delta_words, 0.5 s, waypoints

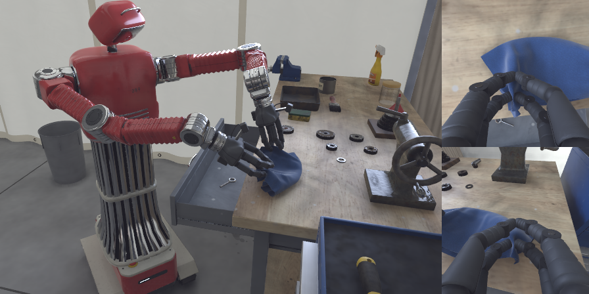R 136 511 880, 87 50 -3, -3 -1 -100, 0, tips 18 -4 148, 18 6 149, -18 4 146, -18 -13 147. L 191 523 1049, 31 94 -13, -37 0 -93, 0, tips 18 5 147, 18 -5 148, -18 -10 147, -18 5 148. Camera 744, 0 45 89, 100 -1 0

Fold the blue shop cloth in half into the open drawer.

R left 1 up 8 away 1 tipaway 0t500518490i500473484m500478488r500524489 L up 12 away 1 tipaway 0t500482490i500528484m500527486r500472484
